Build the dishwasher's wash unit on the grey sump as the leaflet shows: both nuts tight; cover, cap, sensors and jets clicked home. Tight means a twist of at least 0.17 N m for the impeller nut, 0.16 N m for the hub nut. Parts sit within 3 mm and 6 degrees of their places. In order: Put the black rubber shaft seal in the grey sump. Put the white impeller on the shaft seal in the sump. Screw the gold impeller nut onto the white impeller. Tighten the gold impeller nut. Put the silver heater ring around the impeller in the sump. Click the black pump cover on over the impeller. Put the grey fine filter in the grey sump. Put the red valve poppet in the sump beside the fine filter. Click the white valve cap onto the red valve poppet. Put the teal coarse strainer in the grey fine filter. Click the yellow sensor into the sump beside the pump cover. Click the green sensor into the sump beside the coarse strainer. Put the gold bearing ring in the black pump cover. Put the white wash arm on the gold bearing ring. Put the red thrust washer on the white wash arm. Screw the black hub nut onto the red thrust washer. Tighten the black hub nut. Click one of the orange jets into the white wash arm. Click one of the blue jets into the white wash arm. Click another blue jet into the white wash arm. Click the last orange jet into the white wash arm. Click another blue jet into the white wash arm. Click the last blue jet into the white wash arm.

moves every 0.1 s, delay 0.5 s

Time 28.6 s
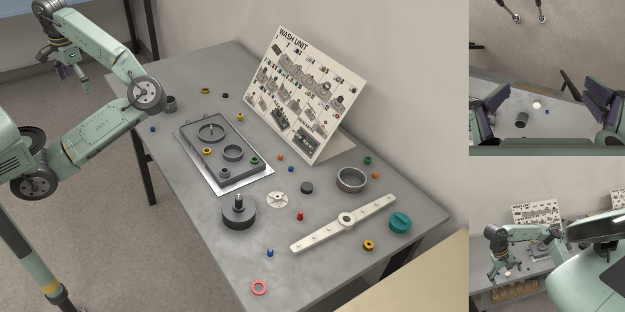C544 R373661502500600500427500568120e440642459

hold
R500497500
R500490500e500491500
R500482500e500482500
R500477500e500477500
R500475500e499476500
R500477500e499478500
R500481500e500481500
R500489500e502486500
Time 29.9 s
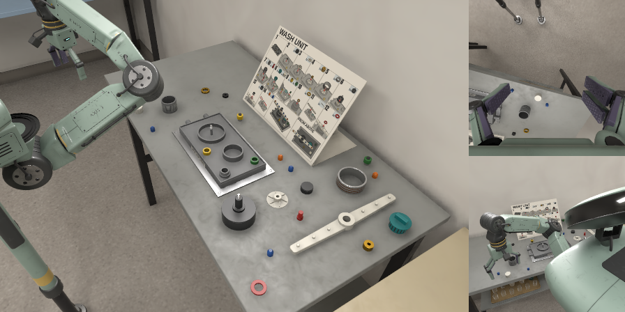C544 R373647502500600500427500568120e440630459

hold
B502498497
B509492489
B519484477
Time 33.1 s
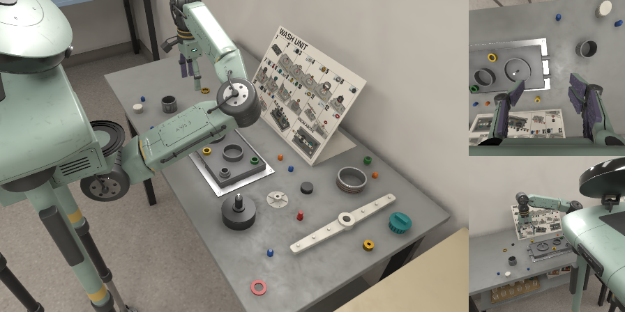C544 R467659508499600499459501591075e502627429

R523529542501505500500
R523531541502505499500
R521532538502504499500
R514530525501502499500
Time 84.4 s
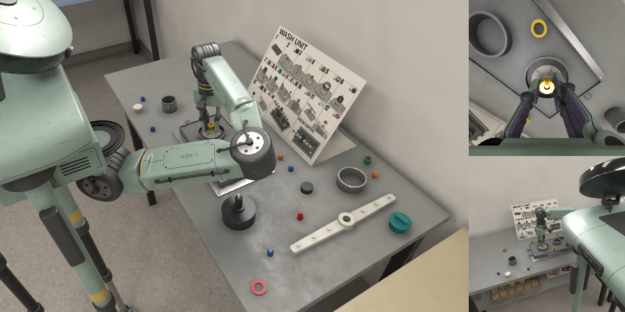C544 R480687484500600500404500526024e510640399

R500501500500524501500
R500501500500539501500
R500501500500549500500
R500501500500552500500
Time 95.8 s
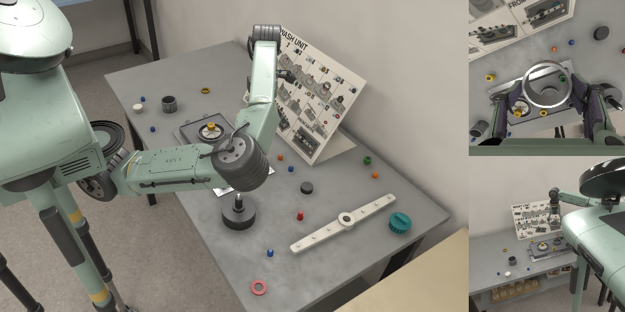C544 R517665466501600499516499401083e502627379

R459517519
R471528514501499501500
R483536509
R492532504
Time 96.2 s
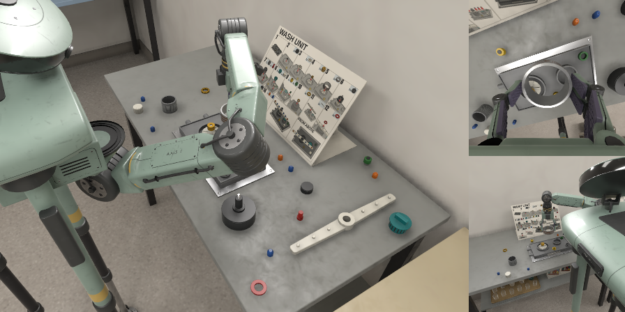C544 R496665476501600500521499402083e503623387

R497524501
R500513500
R501505499
hold
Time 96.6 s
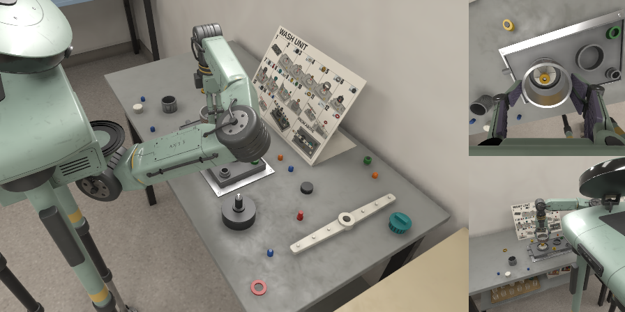C544 R481675483501600500524499403083e504623396

R500500500
hold
hold
R500502500
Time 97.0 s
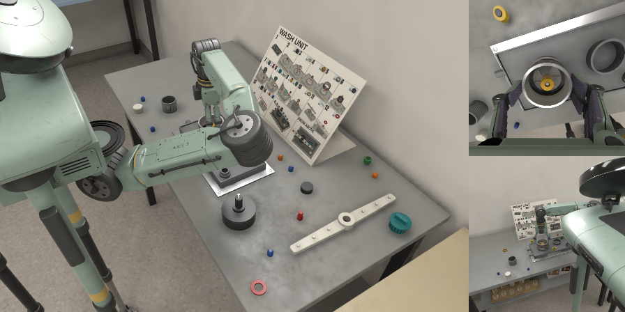C544 R480684484500600500524500403083e506627397

R500505500499499501500
R500506500
R500506500500500500500
hold
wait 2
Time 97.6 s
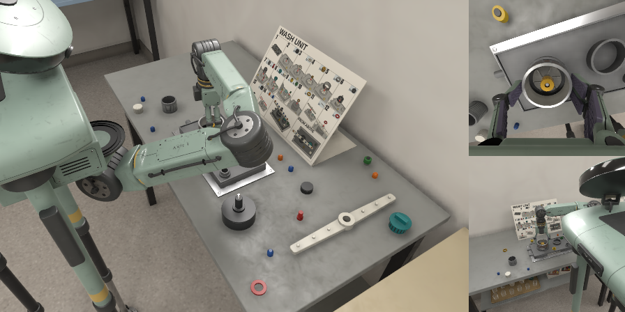C544 R480684484500600500524500403083e506627397

R500504500
R500509500500500499500
hold
R500502500
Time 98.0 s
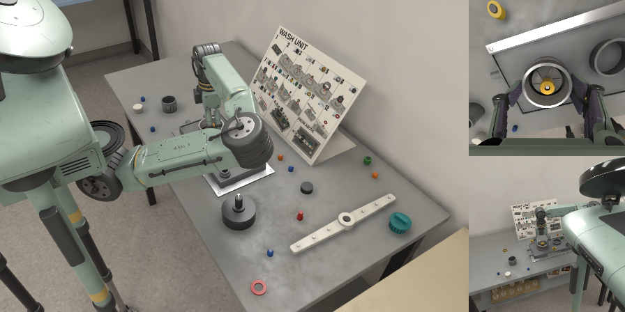C544 R480687484499600500524500403083e506628397

hold
hold
R500500500500500500514
R500500500500500500509
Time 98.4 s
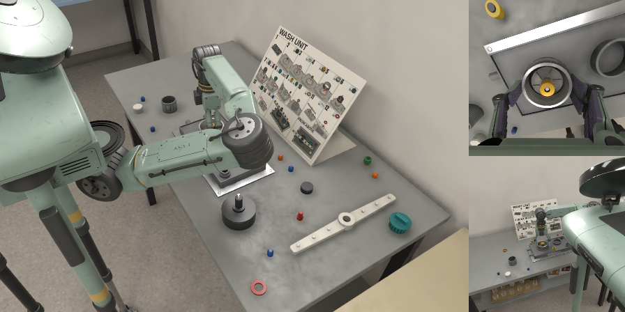C544 R480689484500600500524500403083e507629397

hold
hold
R500494499
R500483498e499497497
R503472490500500500460
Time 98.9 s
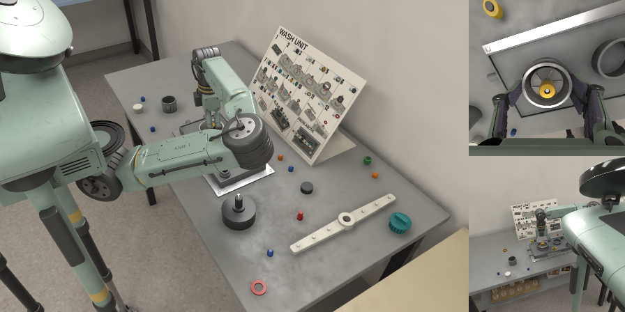C544 R480689484500600500525500403084e507629397

R507466477500500500460
R510471463500500500460
R512482453500500500460
R514492449499500500462
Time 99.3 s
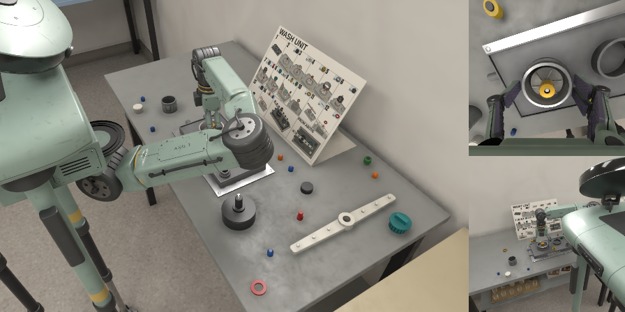C544 R480688483500600500525500403092e507629397

R515495447499500501500e486515447
R515496446e483519447
R515496446e473508447
R515496446e465500448
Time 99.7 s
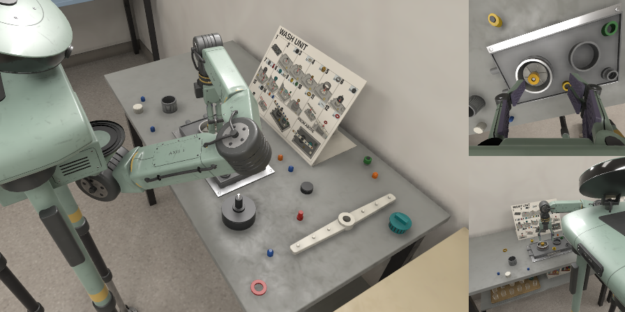C544 R483675474501600500524500403074e504625386

R515496447e460496452
R515496445e457498455
R515496445e454497459
R514497447e455498465
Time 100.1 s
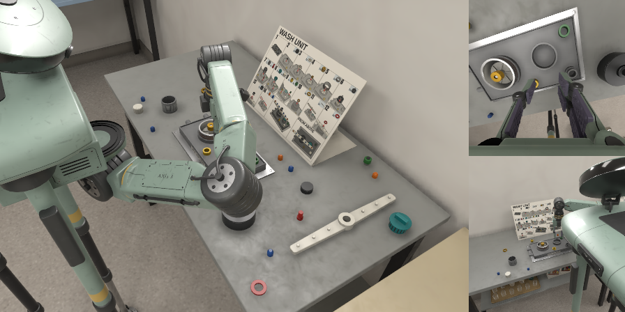C544 R489672451500600501524501403038e497631363

R514500451e457497472
R511506463e466497481
R506514478e480501489
R502515491
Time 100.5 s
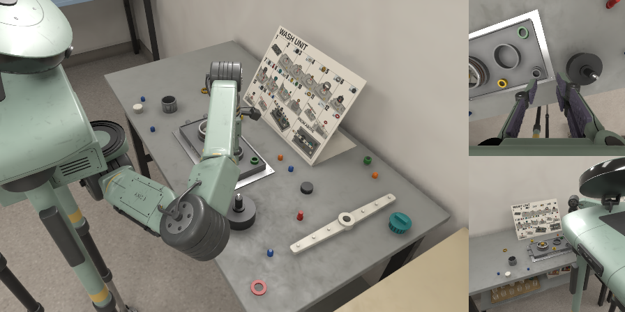C544 R496670428500600501524501403036e480631341

hold
hold
R500500501
hold
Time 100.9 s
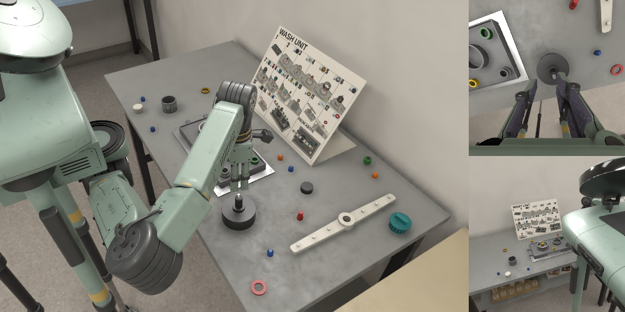C544 R501671407500600501524501403036e462631328

hold
R500507500
R500515500
R501521500
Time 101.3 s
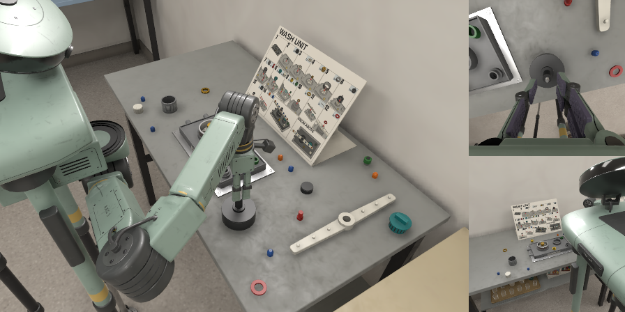C544 R502674405500600500524500403036e460632327

R501524500
R500522500
R500516500
R500509500
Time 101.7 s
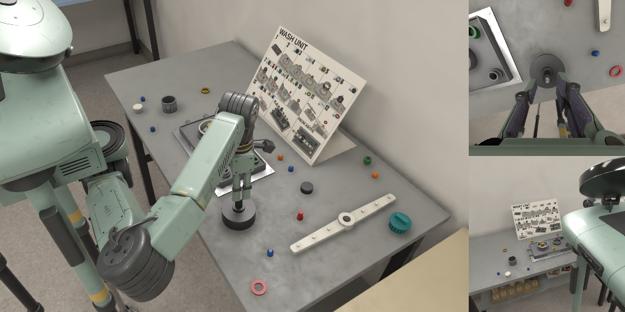C544 R502676405500600500524500403036e460632327

R500505500
hold
hold
R500500500500500500475
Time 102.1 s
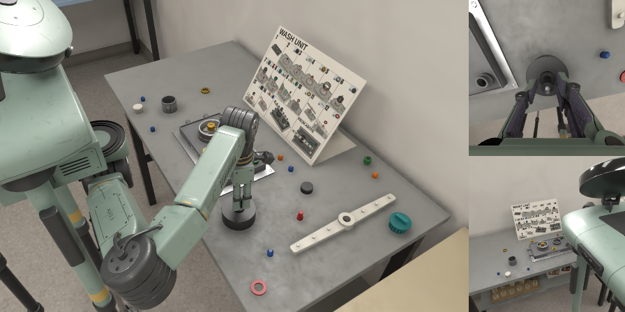C544 R502685405500600500524500403036e461637326

hold
hold
hold
hold
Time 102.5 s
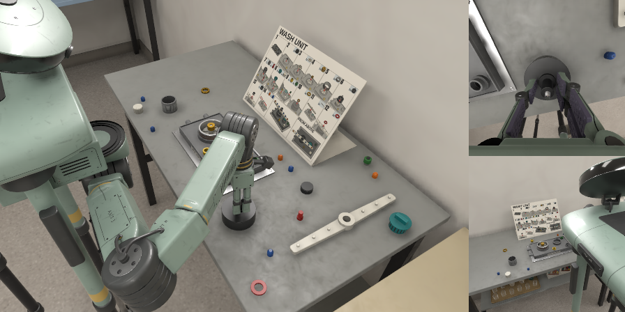C544 R502688405500600500524500403036e461638325

hold
hold
hold
R500498500
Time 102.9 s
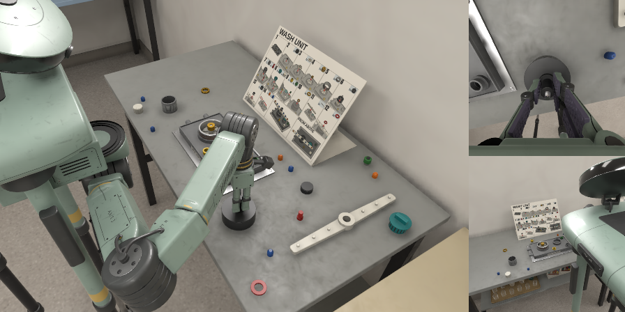C544 R502688405500600500524500403019e461638325

R500491500
R500483500
R500480500
R500481500
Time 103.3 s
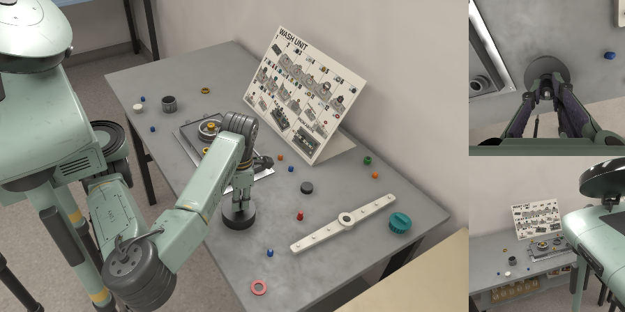C544 R502688405500600500524500403018e461638325

R500488500
hold
hold
R499491504
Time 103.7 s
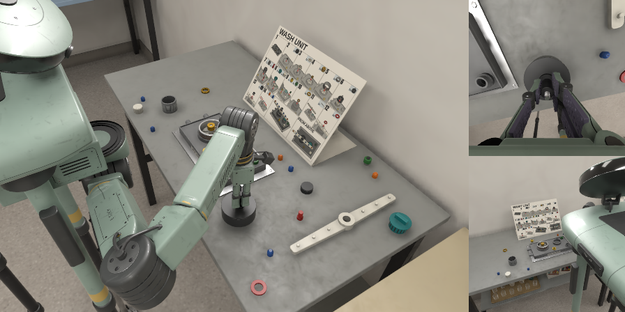C544 R502683405500600500524500403018e461636326

R497482511
R493481526
R489486541
R487489549
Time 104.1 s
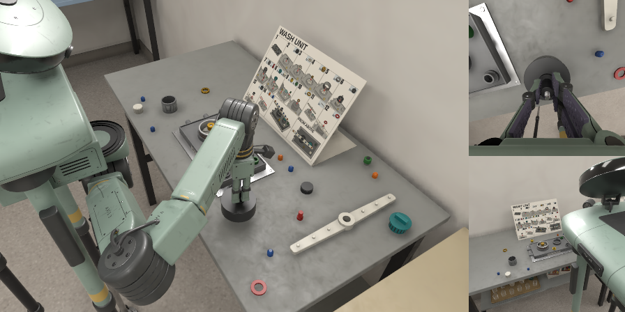C544 R502679405500600500524500403018e460634326

R485489552e537486535
R485490553e541493539
R486491552e540497543
R485490552e537496547
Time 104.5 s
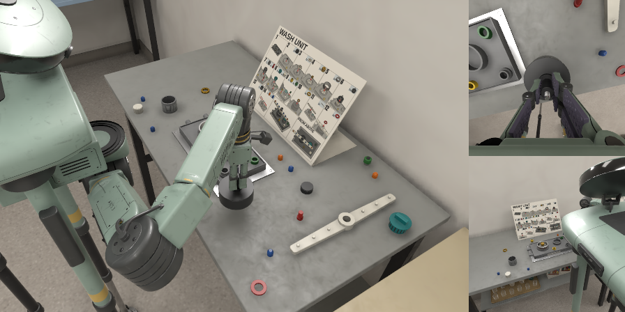C544 R500673413500600500524500403018e464629330

R485489552e535498550
R485489553e531497554
R486490552e523494554
R485490553e522499557
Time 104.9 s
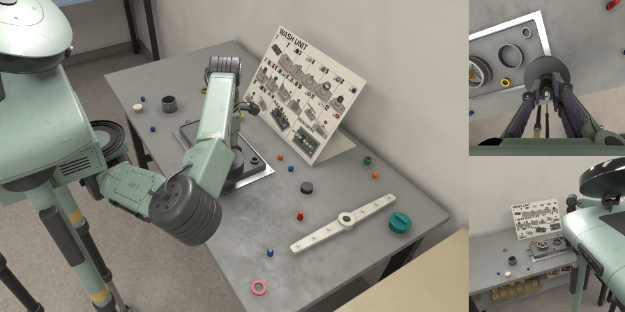C544 R494668436500600499524499403018e479621345

R485492551e516499555
R487503545e510499547
R490514537e513513541
R494521522e513521525
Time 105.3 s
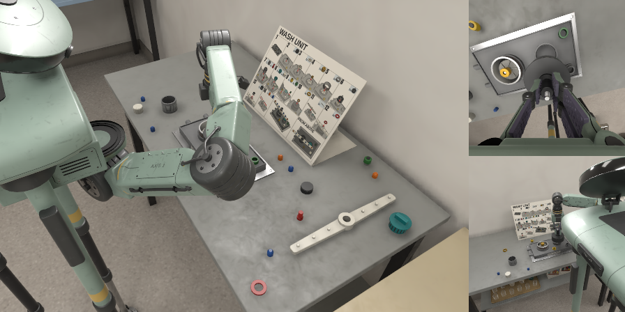C544 R487664459500600499524499403018e494619367

R498522509
R500515501
R500506500
hold
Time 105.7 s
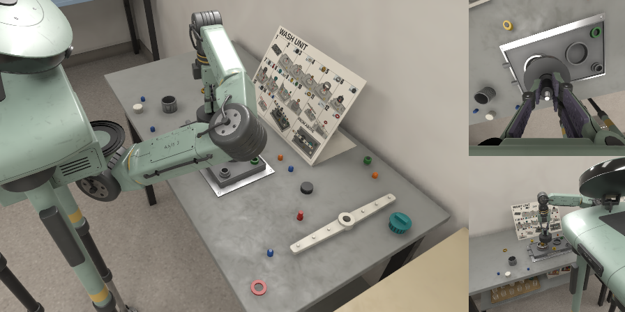C544 R481663480500600499524499403018e501618392

hold
hold
R501501499
R501503499
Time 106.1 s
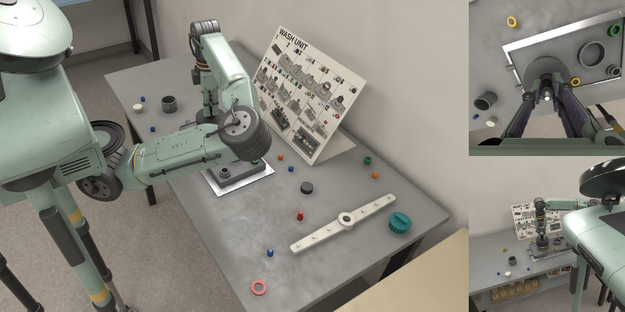C544 R480671484500600500524500403018e505624398

R501504500
R500503500
R500503500
R500504500
R500503500
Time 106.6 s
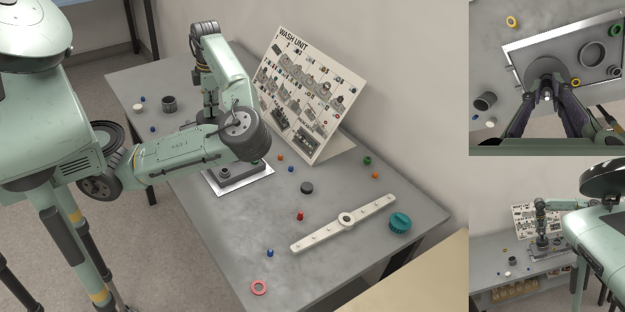C544 R480671484500600500524500403018e505625398

hold
hold
R500506500
R500511500
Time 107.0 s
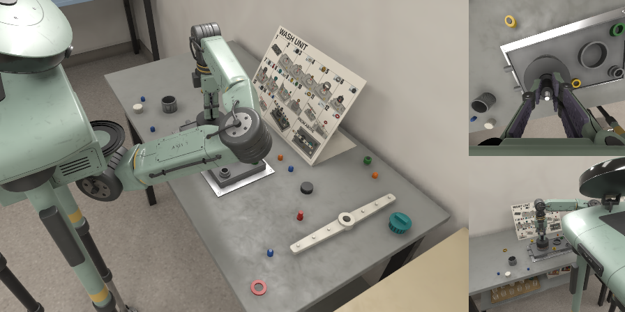C544 R480673484500600500524500403018e505625398

R500511500
R500508500
R500505500
hold
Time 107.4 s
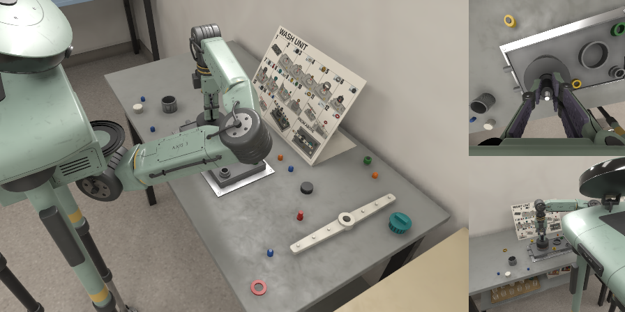C544 R480674484500600500524500403018e506626398

hold
R501502500
R501499500
hold
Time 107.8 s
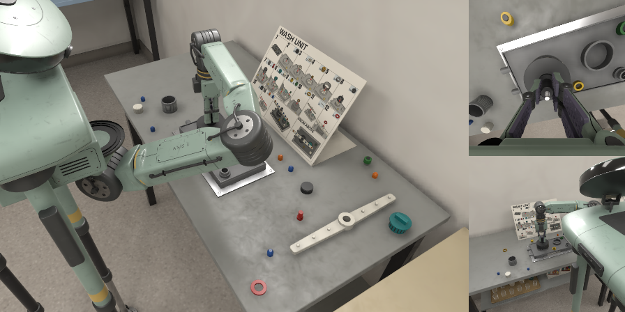C544 R480677484500600500524500403018e506627398

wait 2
R501499500500500499515
R501499500500500499510
R500499500500500500500
hold
R500494500500499500500
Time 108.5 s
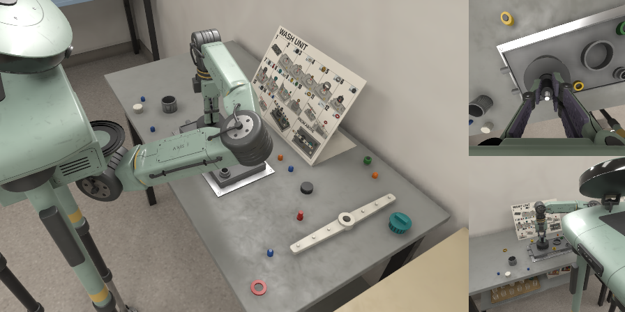C544 R480677484500600500524500403018e506627398

R500484500500498500500
R499471500500496500500
R499459501500494500500
R494453507500493500500e493483514
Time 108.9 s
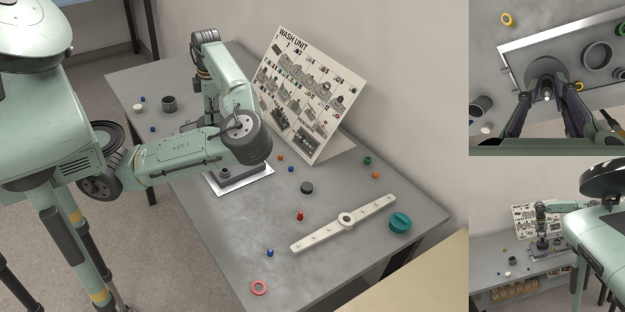C544 R480677484500600500524500403029e506627398

R485457516499493500500e492482526
R476468525499492500540
R469483533500492500540
R465494539500492500540
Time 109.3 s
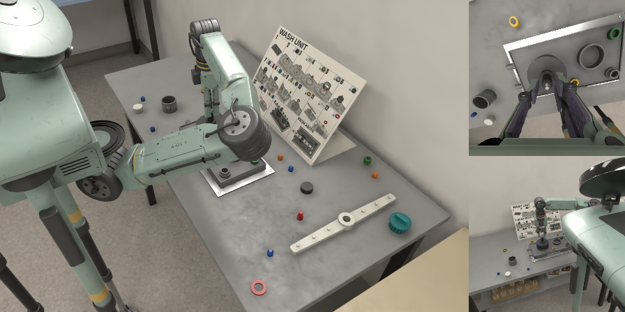C544 R480667484500600500529500404029e505624398

R465499539500493500535e489496548
R464500540501493500500e491508553
R464501539501493500500e488510552
R463503540501492500500e481505549
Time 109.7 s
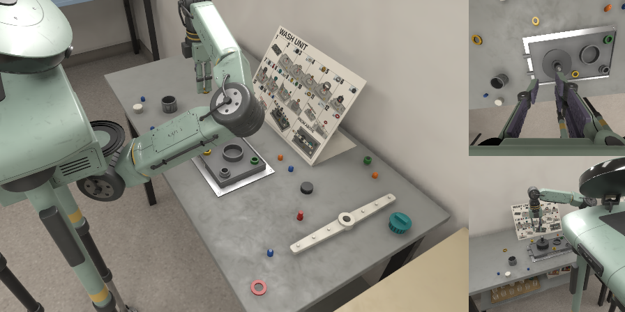C544 R472651492500600500540500408033e501616408

R464504539501492500500e477500543
R468513535501494500500e480504538
R473527530501496500500
R482541521501497500500
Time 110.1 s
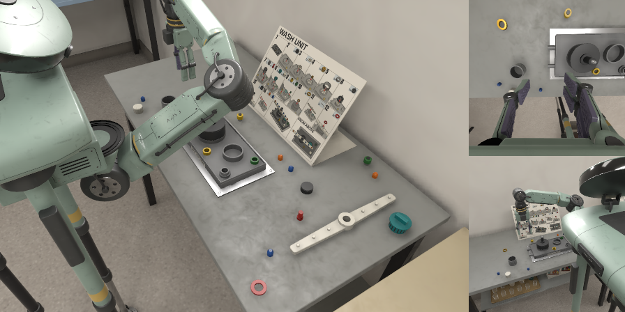C544 R457650509500600500550500413066e496614429

R491550510
R497554503
R501552500
R501546500
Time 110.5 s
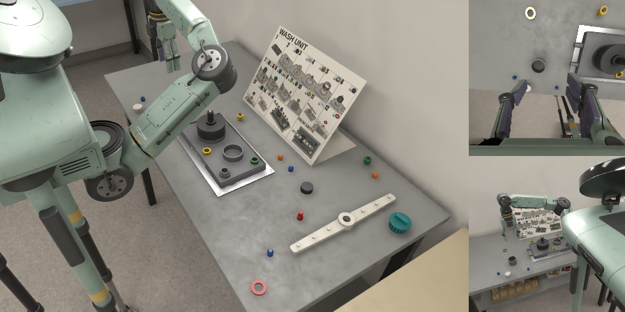C544 R442654525500600499558499419071e487616449

R500533500
R500519499
hold
hold
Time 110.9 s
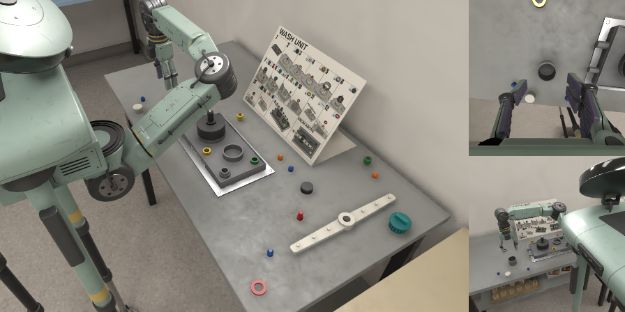C544 R438675529501600500560499420071e488624455

R500500500
hold
R500503500
R500508500
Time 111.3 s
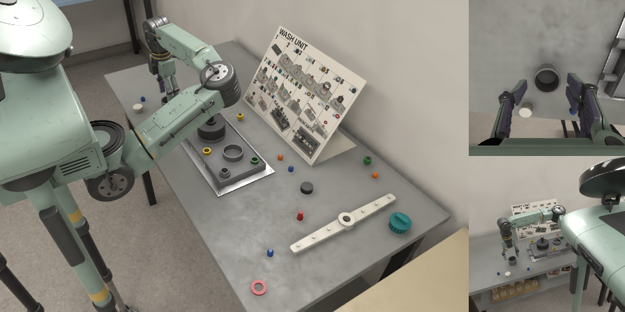C544 R438688529501600500560500420071e491631455

R500512500
R500513500
R500511500
R500506500
R499502500
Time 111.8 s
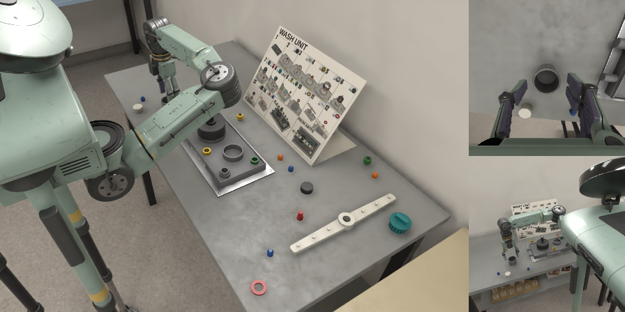C544 R439688529500600500560500420071e491631455

hold
R500500500500500500475
hold
hold
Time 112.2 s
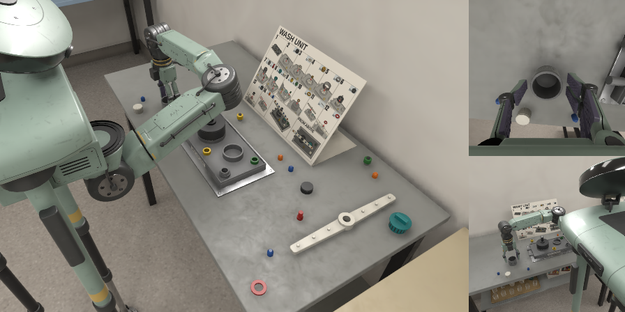C544 R439694529500600500560500420071e491633456

hold
hold
hold
hold
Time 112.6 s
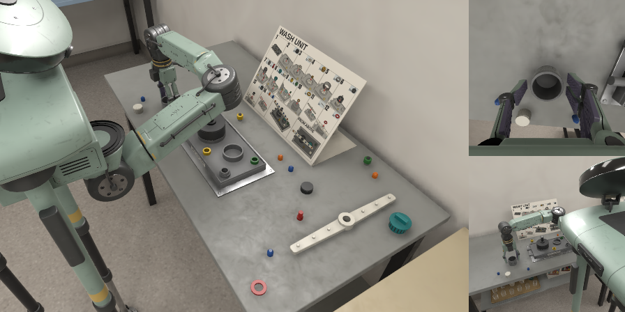C544 R438694529500600500560500420070e491634456

hold
R500496500e500502501
R500487500
R500481500
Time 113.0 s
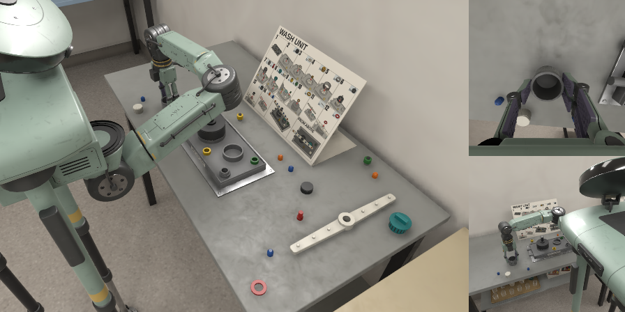C544 R438694529500600500560500420055e491634456

R500479500
R500485500
R500493500
hold
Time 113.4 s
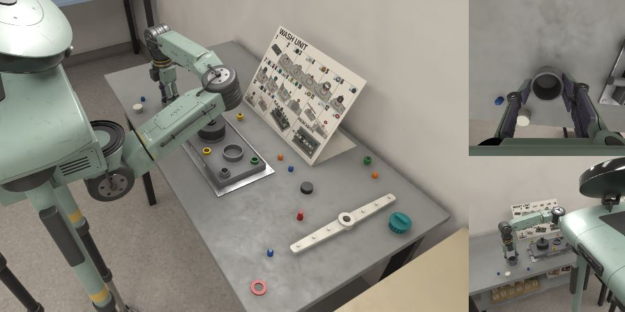C544 R438693529500600500560500420054e492634456

hold
R506494501
R514488501
R529489502
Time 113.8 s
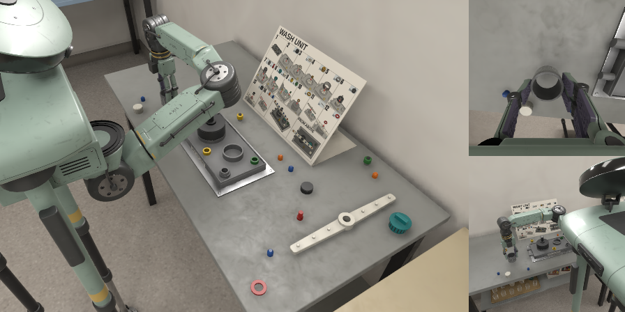C544 R438686529500600500560500420054e491631455

R542494503
R551496505
R552496505
R552496504
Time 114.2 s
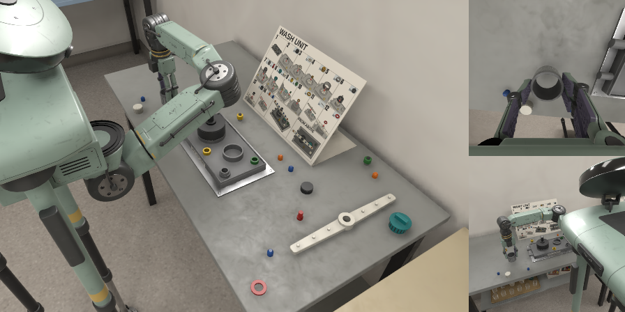C544 R439685529501600500560500420054e491630455

R552496504
R553496504
R553496503
R553495499
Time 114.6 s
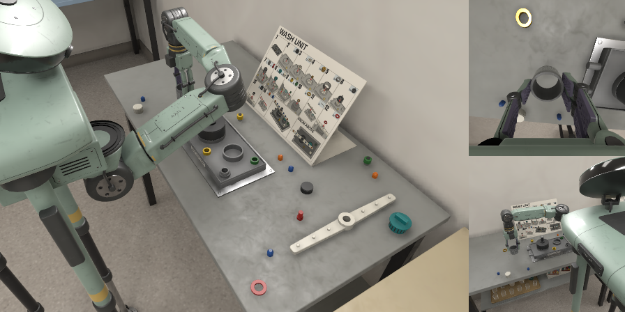C544 R456681531500600500560500420054e495630449

R552495493
R547494483
R542494472
R529493461
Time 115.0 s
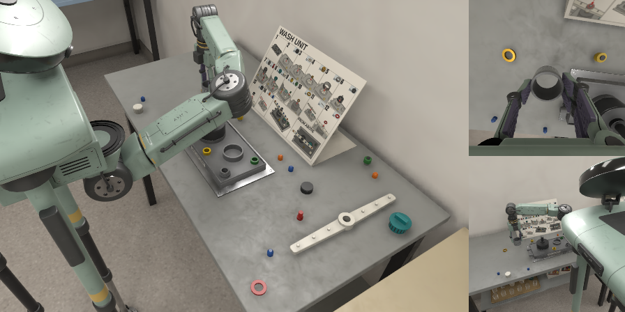C544 R479679532500600500560500420054e498631445

R517493453e514499455
R505494449
R496495448
R490495448
